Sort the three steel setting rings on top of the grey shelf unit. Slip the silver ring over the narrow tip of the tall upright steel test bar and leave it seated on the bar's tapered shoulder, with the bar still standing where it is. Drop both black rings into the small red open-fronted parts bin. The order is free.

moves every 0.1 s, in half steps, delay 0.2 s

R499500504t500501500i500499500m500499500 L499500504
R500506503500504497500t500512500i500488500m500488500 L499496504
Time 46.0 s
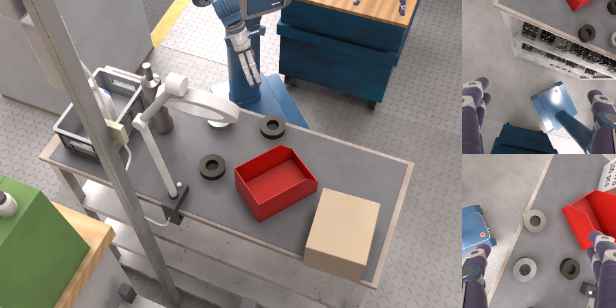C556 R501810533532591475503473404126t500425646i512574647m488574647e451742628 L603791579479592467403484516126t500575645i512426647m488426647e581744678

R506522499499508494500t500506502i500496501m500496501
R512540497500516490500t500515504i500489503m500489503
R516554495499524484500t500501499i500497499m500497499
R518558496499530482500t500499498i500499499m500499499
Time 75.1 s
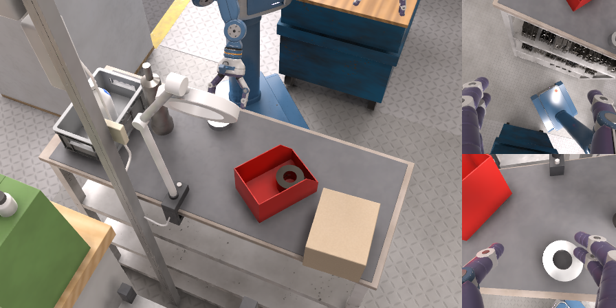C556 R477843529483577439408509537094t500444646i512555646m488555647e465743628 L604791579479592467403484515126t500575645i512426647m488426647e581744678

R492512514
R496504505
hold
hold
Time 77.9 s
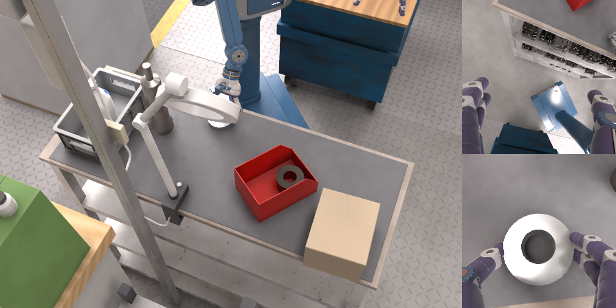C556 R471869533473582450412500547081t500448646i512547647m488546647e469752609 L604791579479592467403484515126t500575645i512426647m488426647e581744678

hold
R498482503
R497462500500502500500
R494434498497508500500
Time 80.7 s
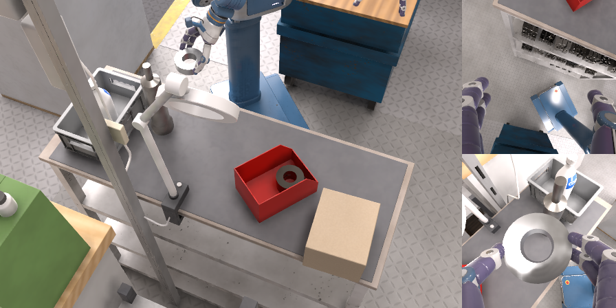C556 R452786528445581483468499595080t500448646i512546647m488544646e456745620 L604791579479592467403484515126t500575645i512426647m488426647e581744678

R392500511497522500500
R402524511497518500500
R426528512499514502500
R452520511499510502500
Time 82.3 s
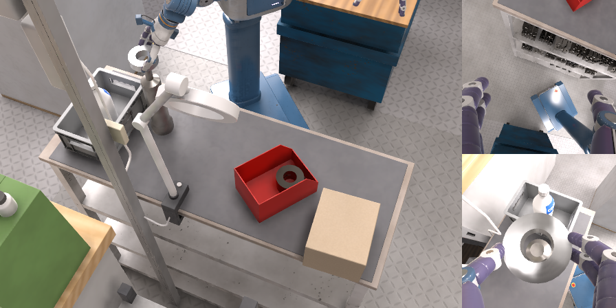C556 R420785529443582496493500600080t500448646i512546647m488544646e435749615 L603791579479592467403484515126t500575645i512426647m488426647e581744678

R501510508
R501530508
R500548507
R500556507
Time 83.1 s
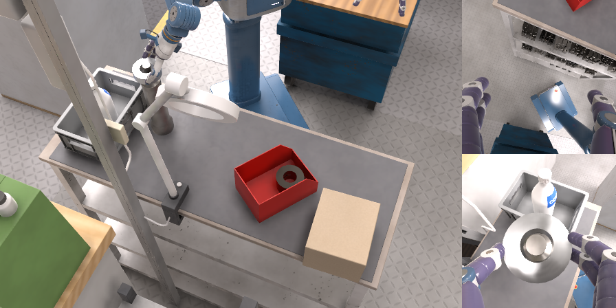C556 R420800528443582496493500600080t500448646i512545647m488544646e431750615 L603791579479592467403484515126t500575645i512426647m488426647e581744678

R501506508
R500496510
hold
hold
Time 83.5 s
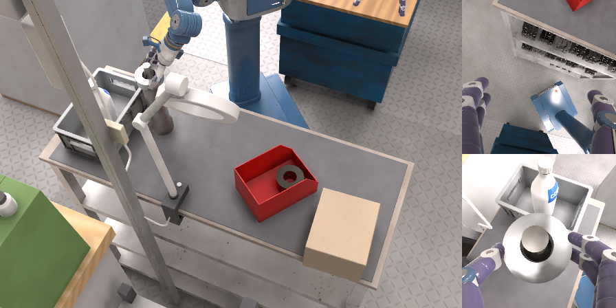C556 R420805529443582496493500600080t500448646i512545647m488544646e430751614 L603791579479592467403484515126t500575645i512426647m488426647e581744678

R497498508t500526498i500479497m500480498
Rt500509500i500493500m500493500
Rt500499500i500501500m500501500
Rt500497500i500503500m500503500
Rt500496500i500505500m500505500
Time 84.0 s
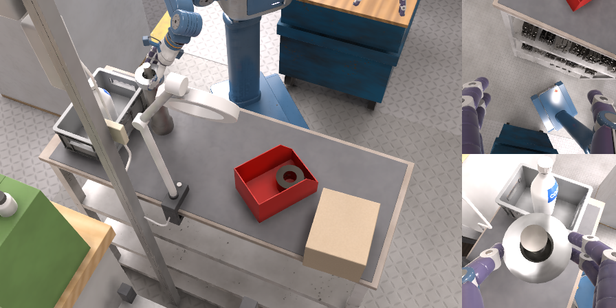C556 R421805529443582496493500600082t500446645i512546647m488544647e430751614 L604791579479592467403484515126t500575645i512426647m488426647e581744678

Rt500487500i500516500m500519500
Ri500514500m500517500
Rt500495500m500511500
Rt500502500i500503499
hold
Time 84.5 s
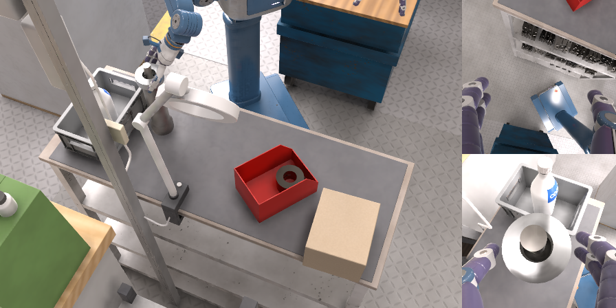C556 R421805529443582496493500600108t500435646i512559647m488560647e430751615 L603791579479592467403484515126t500575645i512426647m488426647e581744678

hold
Rm500499500
hold
hold
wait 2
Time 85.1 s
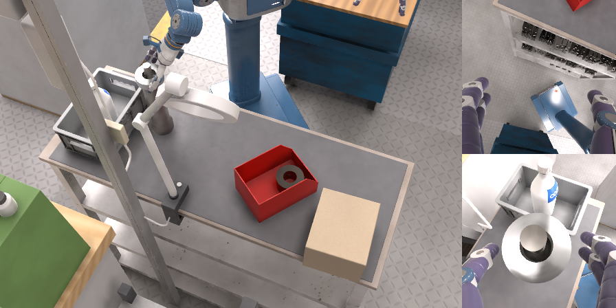C556 R421805529443582496493500600108t500437646i512562646m488562647e430751615 L603791579479592467403484515126t500575645i512426647m488426647e581744678

R496498505
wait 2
R495500506
hold
R498496506
R510488507
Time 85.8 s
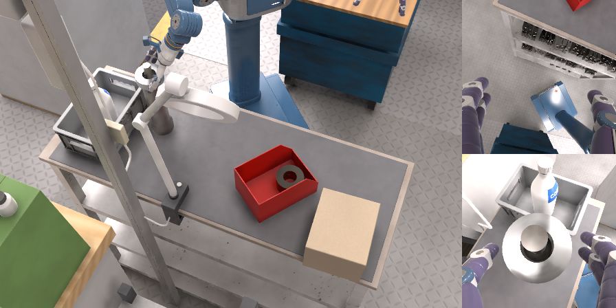C556 R420805529443582496493500600108t500437646i512562646m488562647e430751614 L603791579479592467403484515126t500575645i512426647m488426647e581744678

R527478508
R552468511502502501500
R572462517502504504500
R586466522500502503500
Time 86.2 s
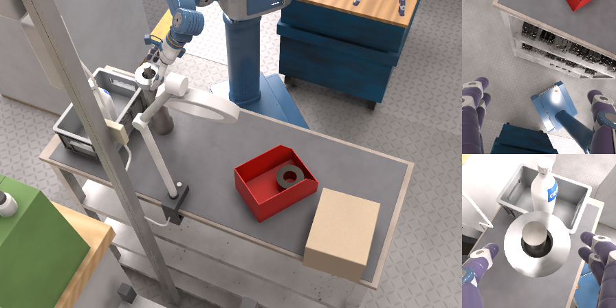C556 R423803529443582496493500600108t500437646i512562646m488562647e433750615 L603791579479592467403484515126t500575645i512426647m488426647e581744678

R583474522498500499500
R563482520498498496500
R539488514
R517492510
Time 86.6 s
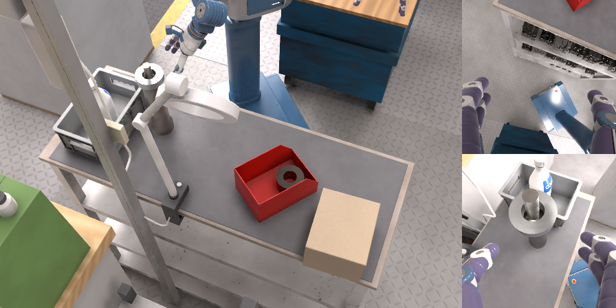C556 R440797532441581497494500600108t500437646i512562646m488562647e447747616 L604791579479592467403484515126t500575645i512426647m488426647e581744678

hold
hold
hold
hold
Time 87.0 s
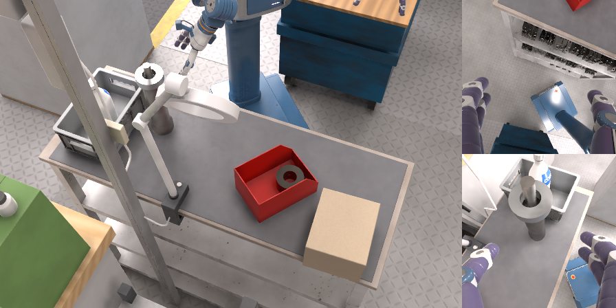C556 R445795533442581496493500600108t500437646i512562646m488562647e452746618 L603791579479592467403484515126t500575645i512426647m488426647e581744678

hold
hold
hold
hold
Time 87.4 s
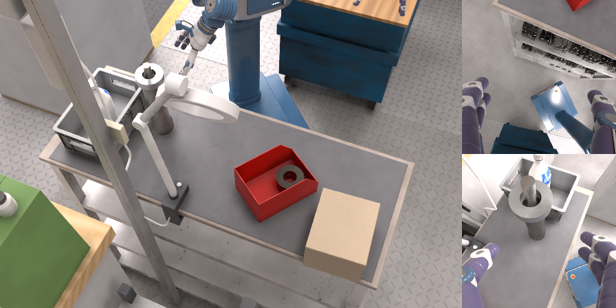C556 R445795533442582496493500600108t500437646i512562646m488562647e452746618 L604791579479592467403484515126t500575645i512426647m488426647e581744678

hold
hold
hold
hold
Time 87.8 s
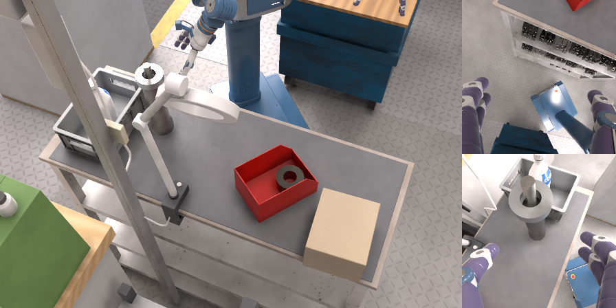C556 R445795533442582496493500600108t500437646i512562646m488562647e452746618 L604791579479592467403484515126t500575645i512426647m488426647e581744678

done
